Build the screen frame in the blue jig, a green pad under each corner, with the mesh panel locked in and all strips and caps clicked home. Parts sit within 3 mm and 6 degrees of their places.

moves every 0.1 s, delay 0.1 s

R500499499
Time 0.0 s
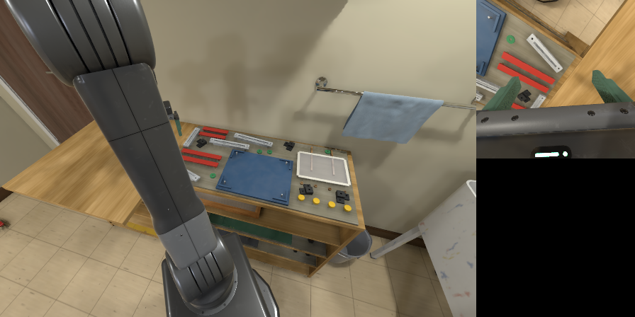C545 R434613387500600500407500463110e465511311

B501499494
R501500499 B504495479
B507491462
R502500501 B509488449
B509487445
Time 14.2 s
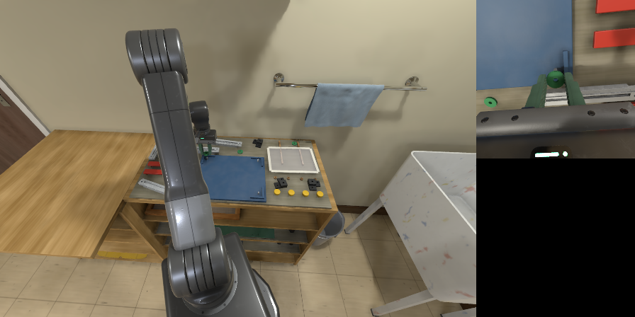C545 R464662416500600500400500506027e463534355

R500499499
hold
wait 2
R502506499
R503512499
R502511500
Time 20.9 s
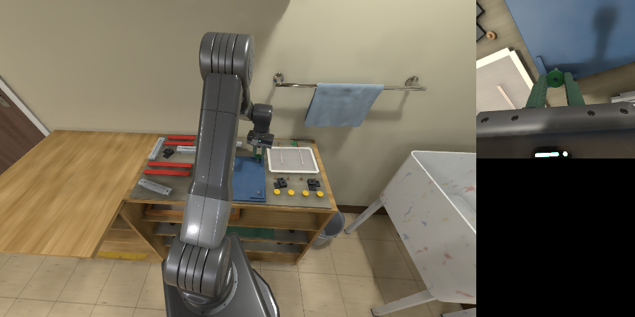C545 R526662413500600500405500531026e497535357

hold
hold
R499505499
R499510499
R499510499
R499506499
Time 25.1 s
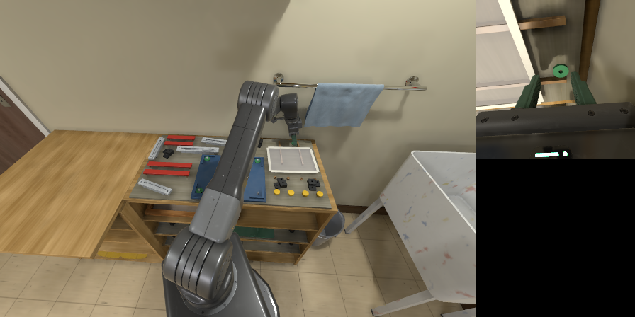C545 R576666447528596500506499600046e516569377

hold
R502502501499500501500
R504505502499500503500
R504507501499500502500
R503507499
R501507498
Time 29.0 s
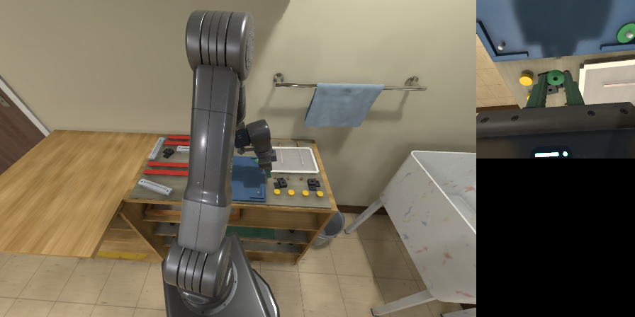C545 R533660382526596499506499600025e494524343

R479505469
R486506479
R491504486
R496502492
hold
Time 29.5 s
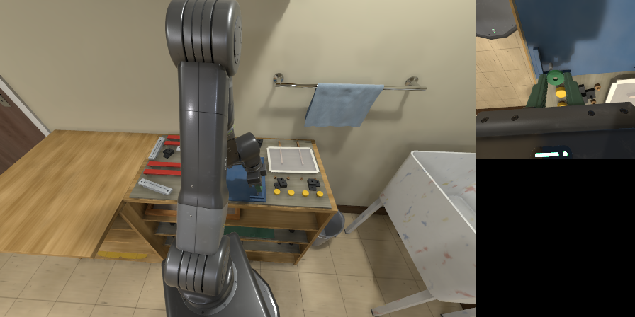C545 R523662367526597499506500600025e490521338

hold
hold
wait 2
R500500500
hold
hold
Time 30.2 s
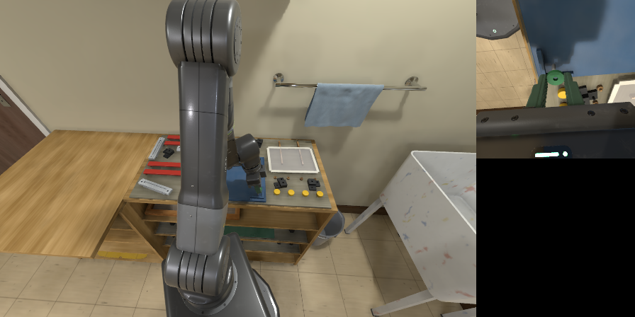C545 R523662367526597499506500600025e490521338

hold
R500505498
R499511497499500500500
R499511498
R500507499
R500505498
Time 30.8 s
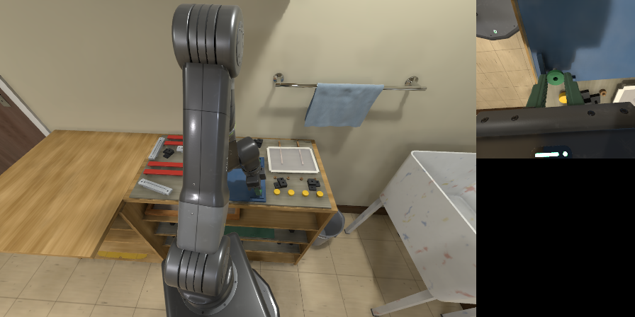C545 R523666366526597498506501600025e491523342

R499505498
hold
hold
hold
hold
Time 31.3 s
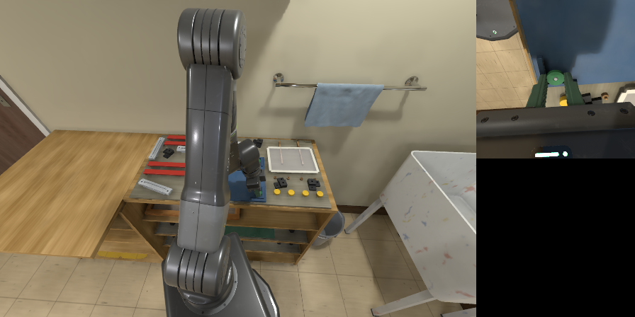C545 R523668366526597498506501600025e492524344

R500500499500500500515
R500500499500500500513
hold
hold
hold
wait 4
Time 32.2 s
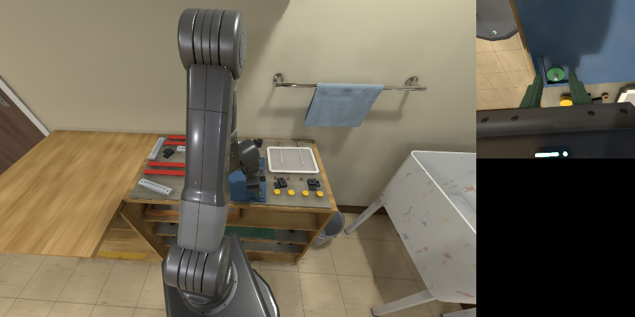C545 R523668366526597498506501600038e492524344

hold
R500487499500500500504
R502476500
R510475504501498503500
R521481511501495506500
R532490517500491510500
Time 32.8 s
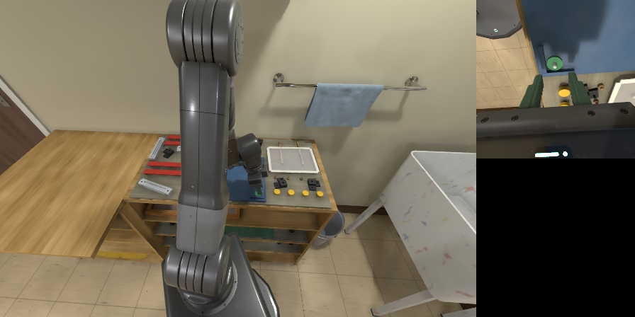C545 R525660367524597499505500600038e492520336

R539497520499488513500
R539502520499488513500
R535505518499490510500
R525509513499493506500
R513512507500497503500
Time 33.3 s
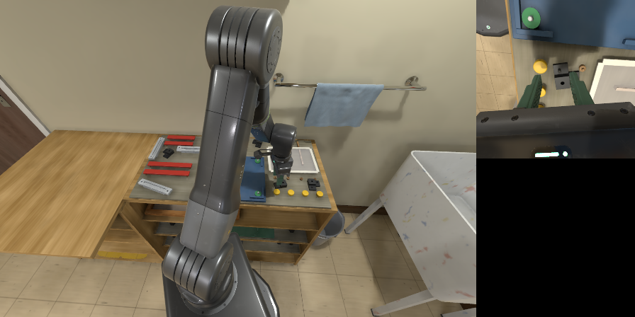C545 R544659377503600501486500599042e506524338

R504510502500499501500
R501504500
hold
hold
hold
hold
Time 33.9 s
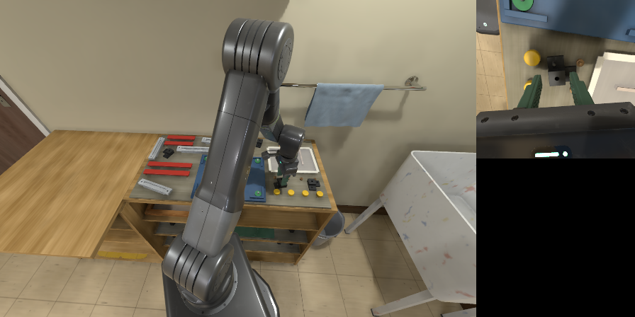C545 R548663379500600500483500599042e511528342

hold
R499499499
hold
R499499499
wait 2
R500508500
R500515501500499500500
R500516502
R499513501
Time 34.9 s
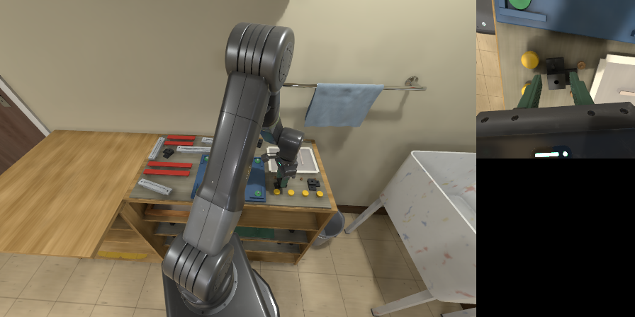C545 R548667379500600500483500598042e512529344

R498509500
R499506499500500500460
R499503499500500500460
R500500499500500500460
R499499499
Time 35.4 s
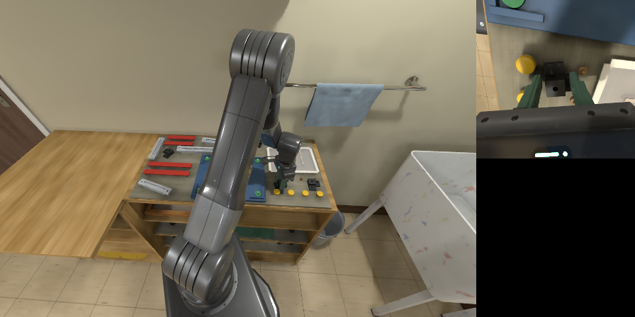C545 R548671379500600500483500598042e513532348

hold
R499499499500500500490
R500499499500500500490
R500499499501500499490
hold
R499499499500500500500
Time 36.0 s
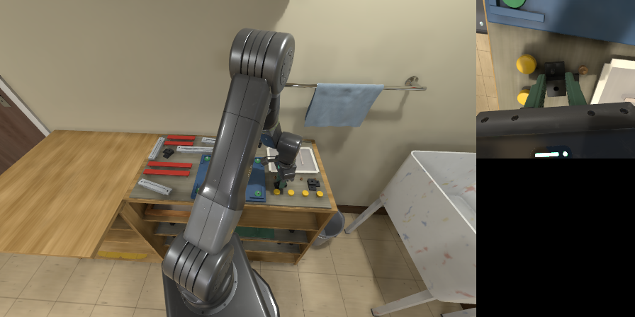C545 R548671379501600500482500598029e513532348

hold
hold
hold
R499488499
R498476499500501500500
R494468496500503500500
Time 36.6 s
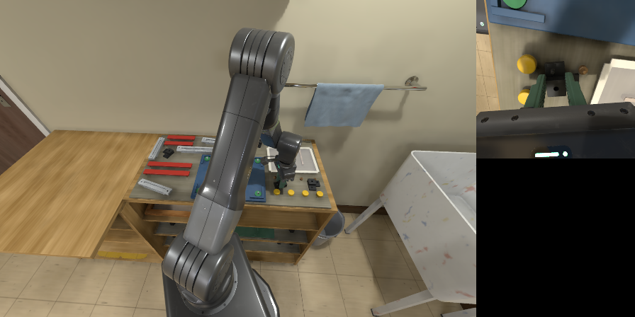C545 R548669379501600500483500598029e513531346

R489466493500505500500
R478473488500507500500
R468484484500508500500
R459494480500510500500
R455500478500510500500
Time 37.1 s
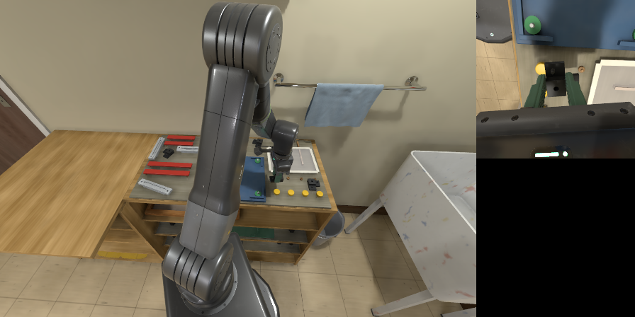C545 R539655375501600500493500600029e503521335

R460506480500508500500
R469510484500505501500
R481512491500503501500
R492512496
R498507499
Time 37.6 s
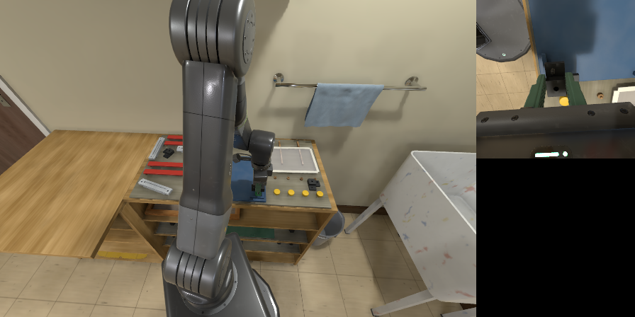C545 R521658366501600500506500600029e494518332

R499502500
hold
hold
hold
R498504499
R497509499499500500500
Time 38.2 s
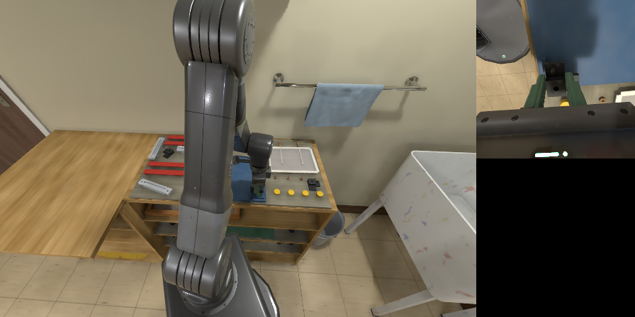C545 R520661366500600500506500600029e495519334

R498509499
R500506500
R500506499
R499506499
R499506499
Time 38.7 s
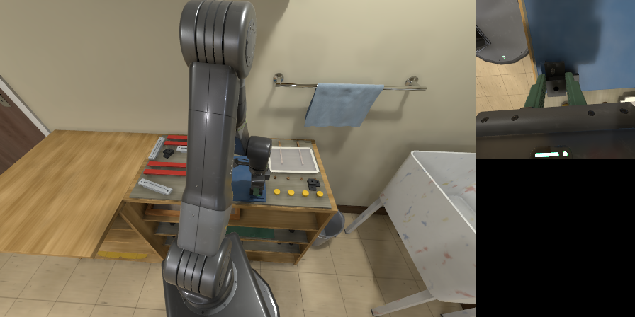C545 R520665366500600499506501600029e496521338

R499504499
R499502499
hold
hold
hold
R500499500500500500515
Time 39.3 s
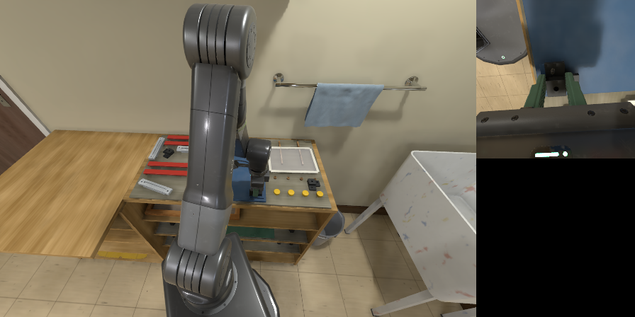C545 R520667366501600499506501600029e496523340

R500499500500500500513
hold
hold
hold
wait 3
R499488499
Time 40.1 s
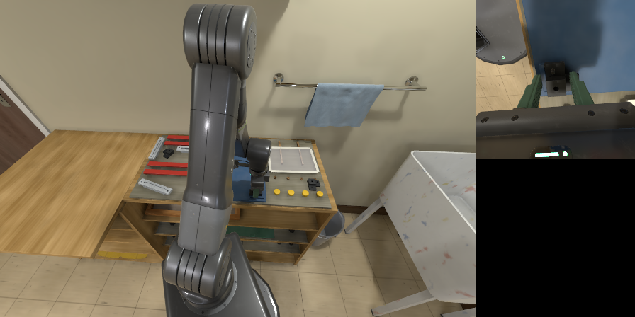C545 R520667366501600499506501600042e496523340

R500477501
R502474512501496499500
R505477526501491498500
R507483544501484498500
R508490556501478497500
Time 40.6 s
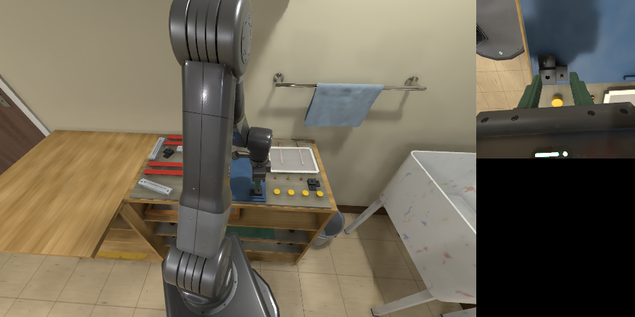C545 R521657372502600500499500600042e493518333

R509496561502472496500
R509499561503467495500
R507500563504465495500
R506500564505464496500
R506500563506464497500
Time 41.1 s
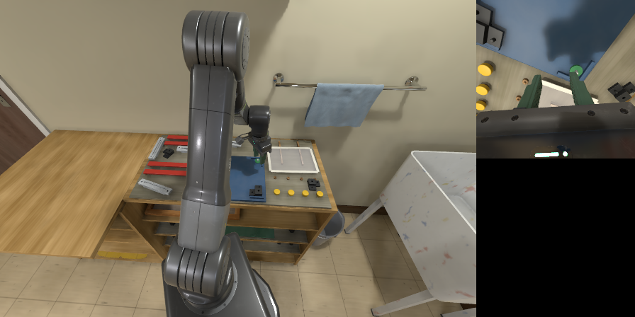C545 R526654404508599507448498585042e494526346

R506499562506466498500
R504500559505471499500
R504503555505476499500
R503509545504483499500
R503513533503489500500
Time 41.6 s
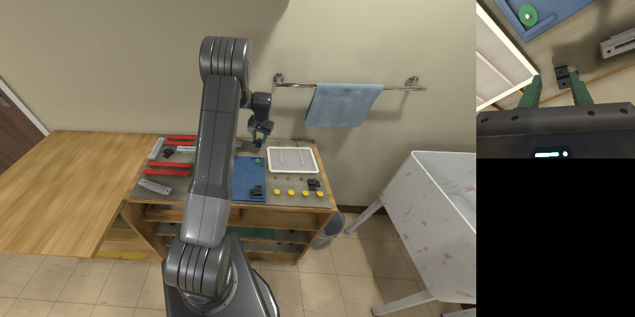C545 R529655437503598519409495542042e497539361

R503515519502494500500
R502513508
R501507501
R500501499
hold
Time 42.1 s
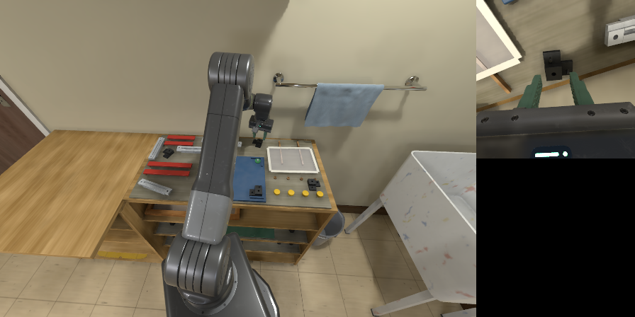C545 R530662447501598521405495532042e498548368

hold
R499506499505500500500
R500513499509500499500
R501515499507500499500
R500514500
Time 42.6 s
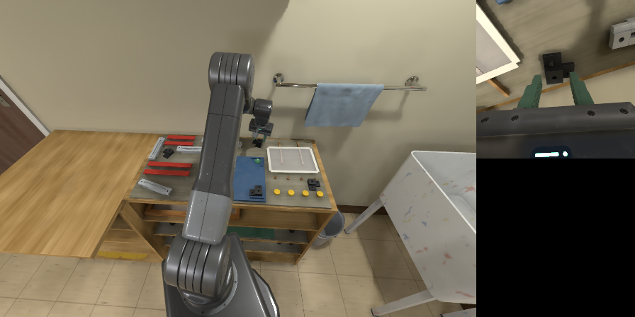C545 R530666447502596529405493531042e499548368

R499511499
R499507499500500500460
R499502499500500500460
R500500499500500500460
hold
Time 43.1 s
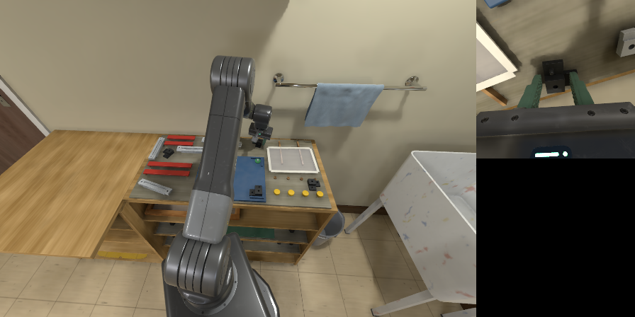C545 R530671447502595530405492531042e499550370

hold
R499500499500500500490
R499500499501500500490
R499500499501500500490
hold
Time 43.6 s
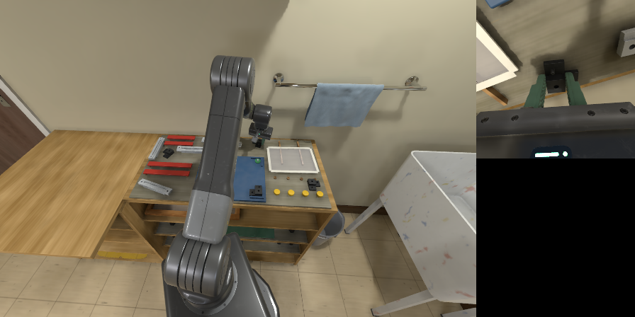C545 R530671447502595530405493531029e499550370

hold
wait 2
R500487499
R500473497
R500464491500497500500
R498465483500494500500
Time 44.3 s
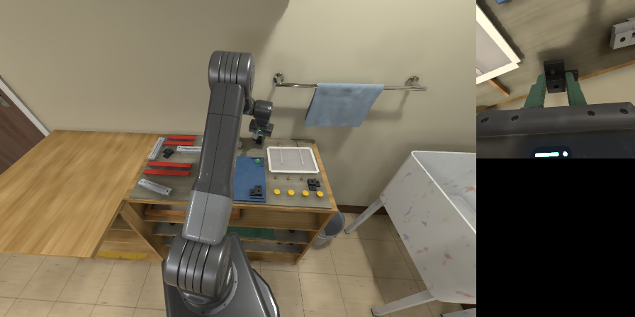C545 R530663447502595530405492531029e499547368

R496473469500492500500
R494483455500490500500
R492491445500488500500
R492498441499487499500
R493506448499490499500
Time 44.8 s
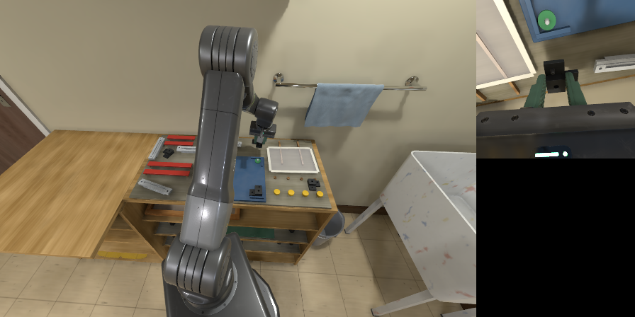C545 R528653425497595531401493513029e498532353

R495513460499494500500
R497515476500497500500
R499514489
R499509496499499500500
hold
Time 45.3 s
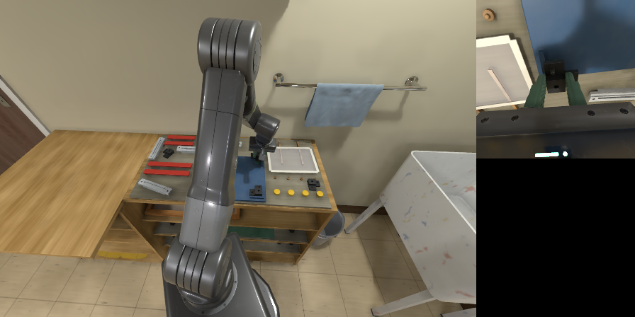C545 R526660411495595530400493504029e499528348

R499499499500500500500
hold
hold
R500503498
R500508497
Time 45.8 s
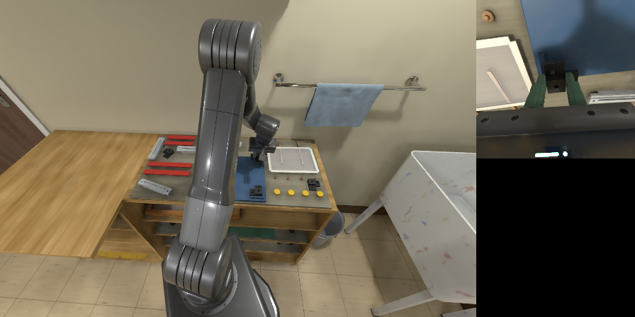C545 R526661411495595529400493504029e499529348

R500509498
R499506499
R499505499
R499505499
R499505499
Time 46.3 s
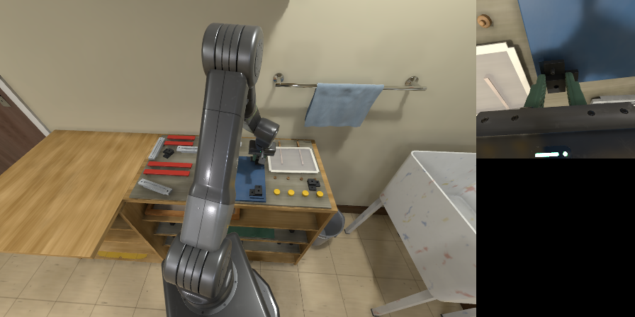C545 R526665410495595529400493504029e500531351

R499504499
hold
R499502499
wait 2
R499500499500500500514
R499500499500500500513
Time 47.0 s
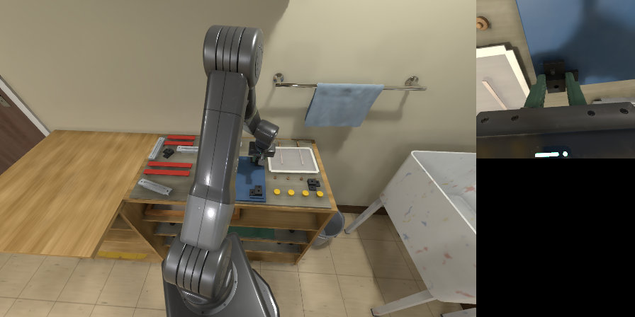C545 R526666410495595530400493504029e500532352

hold
hold
hold
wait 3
R500488499
R502477498
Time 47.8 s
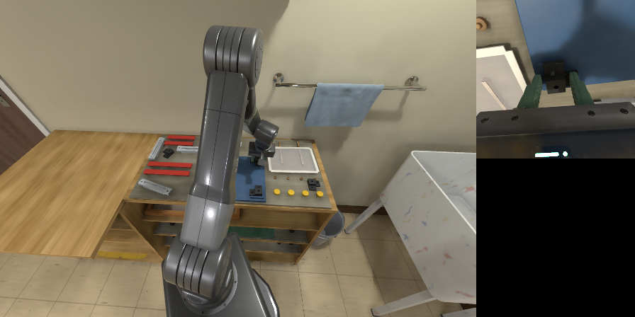C545 R526667410495595529400493504042e500532352

R511474492499500499500
R522479487498500499500
R537486480496500500500
R549493474493500499500
R553497471492500498500
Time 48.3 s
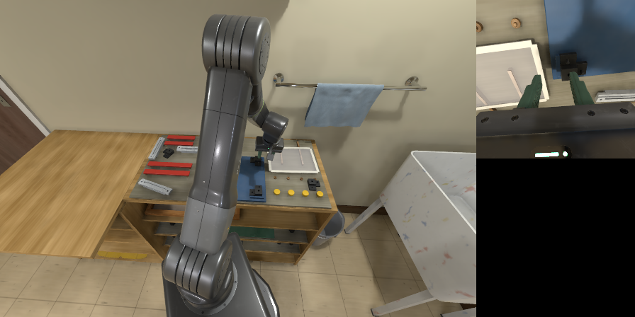C545 R536656405495596526400494504042e504527344

R551500470491500498500
R551500470490500498500
R553499470490500498500
R552501469491500498500
R548504470492500498500
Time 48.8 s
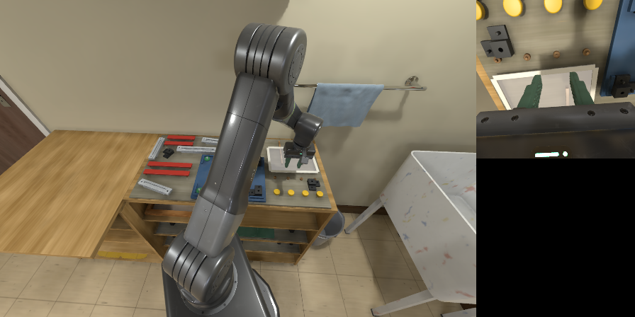C545 R564655390498599510400498505042e518530341

R539508476494500498500
R529512483
R516513490498500499500
R507511495
R501507498
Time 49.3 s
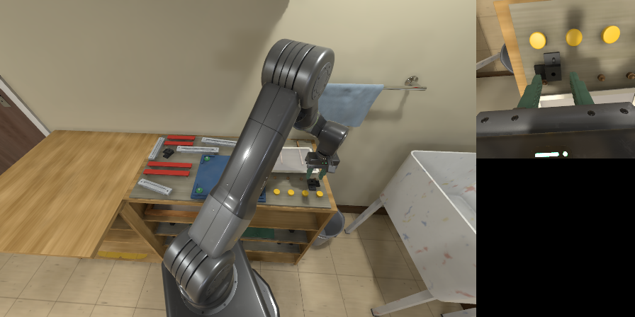C545 R583660379500600501400500505042e529536342

hold
hold
hold
R499507500
R500515500
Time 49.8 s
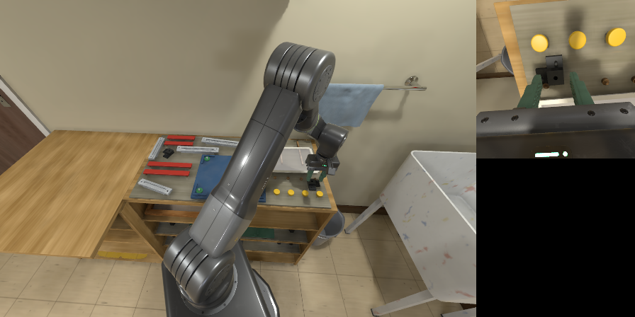C545 R584662378500600500400500505042e530537342

R500517499
R500514498
R500510499
R499507499500500500460
R499504500500500500460
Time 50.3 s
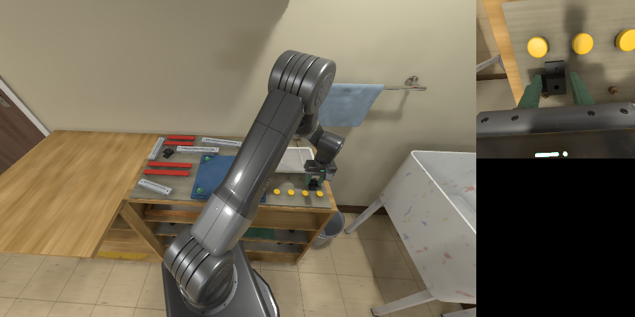C545 R584670378500600500400500505042e533541345

R499501500501500500460
R500499500
R499499499500500500470
R499499499
hold
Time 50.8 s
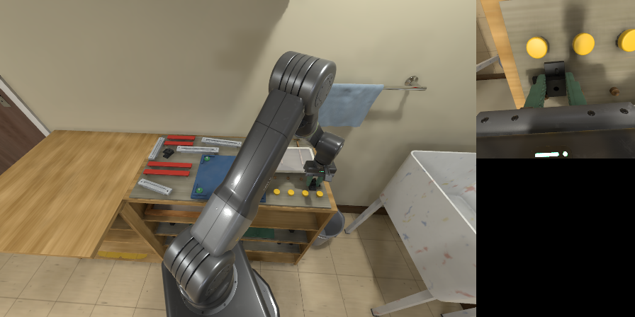C545 R584671378500600501400500505029e533542346

hold
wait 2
R500488499
R498475499500499500500
R490463498500496500500
R480458498500492500500
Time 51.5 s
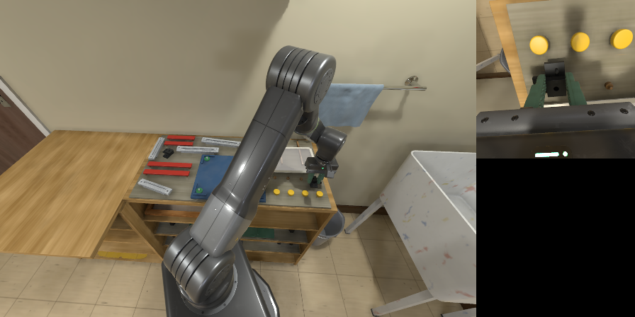C545 R583664378500600501400500503029e531539344

R464464497500487500500
R449475496500484500500
R439488495500480500500
R436496495500477500500
R435500494499475501500
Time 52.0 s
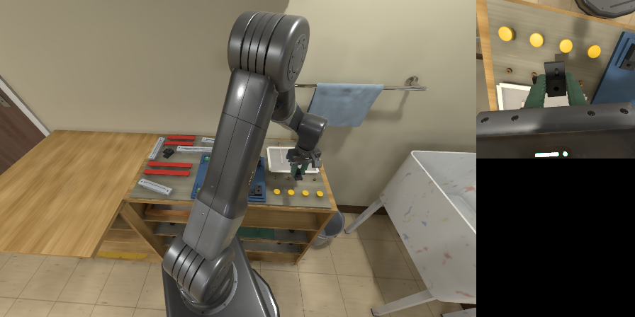C545 R559650376501600501403501474029e514524335

R436501494499473501500
R435501494500472501500
R434501494500471500500
R434501495500471500500
R434501495500471501500
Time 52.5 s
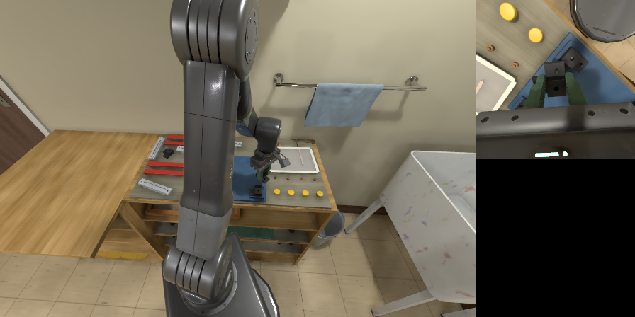C545 R524651373501600500429501429029e495517330

R434500496500472501500
R435498497500473501500
R436498496500475501500
R437500495500478501500
R438505495500481501500
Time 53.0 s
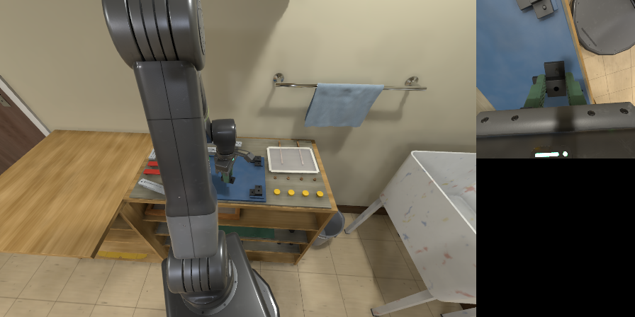C545 R490651371501600500472500404029e479514324

R442509496500484501500
R454515497500489501500
R468519498500493501500
R483518500
R494513501
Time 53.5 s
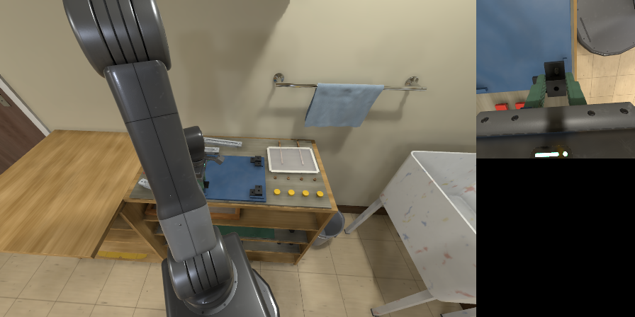C545 R466658370501600500494500400029e465516327

R499506500
hold
hold
R500500500
hold
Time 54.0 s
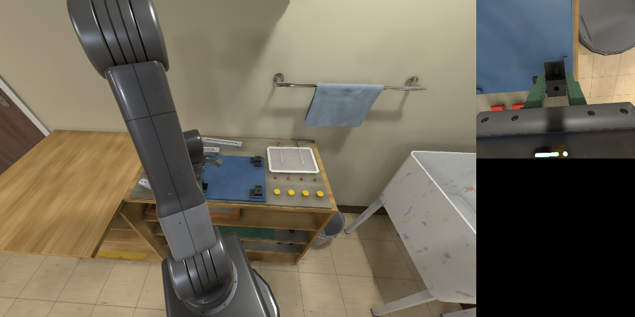C545 R465661370500600500494500400029e463518330

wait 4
R501500500
hold
hold
hold
R501504498
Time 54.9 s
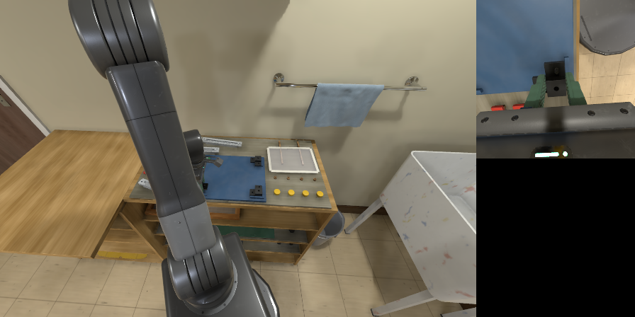C545 R465661370500600500494500400029e463518331

R501509498500500501500
R501510498
R500507499
R500506500
R500507500
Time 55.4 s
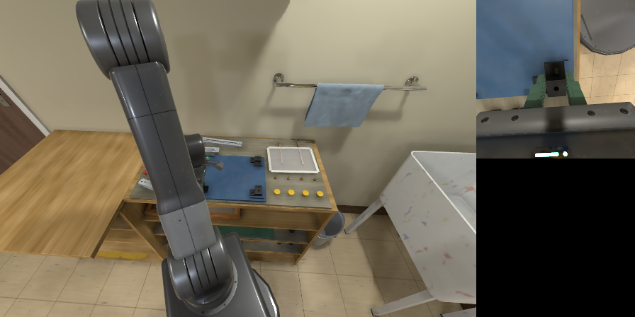C545 R465665370499600500494500400029e462520334

R500506500
R500504500
hold
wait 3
R500501499500500500515
R500500499500500500513
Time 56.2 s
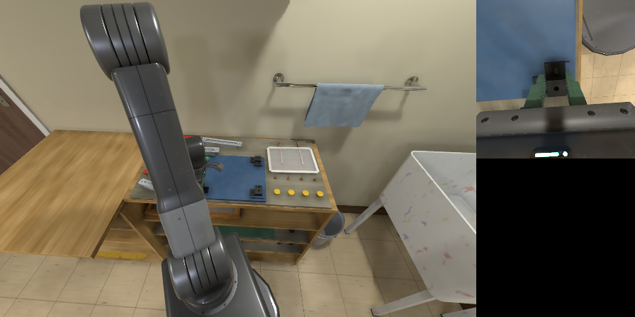C545 R465667370499600500494500400029e461522337

hold
hold
hold
hold
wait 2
R500488499
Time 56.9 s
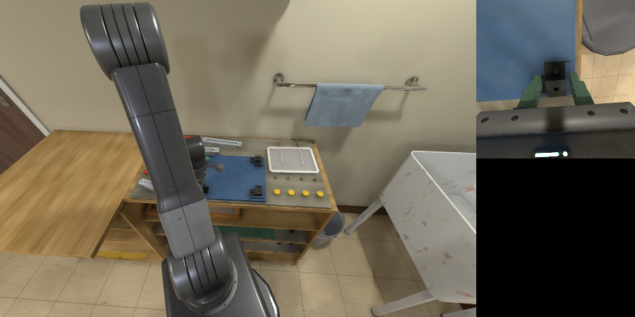C545 R465667370499600500494500400042e461522337

R498477500
R492474509500501500500
R484478520500503500500
R472485533500505500500
R462491543500507500500
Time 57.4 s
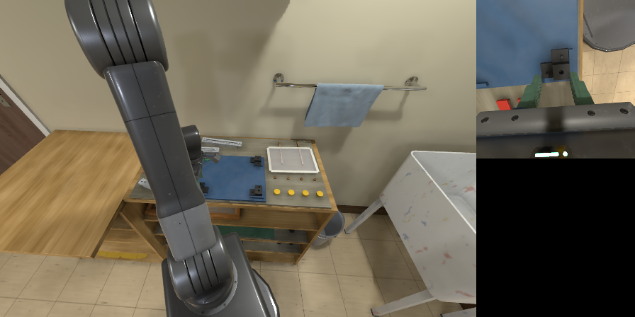C545 R461657374499600500492500400042e463518329

R459496547500510500500
R461498547500511500500
R461499548500511500500
R460500549501512500500
R459500548501512500500
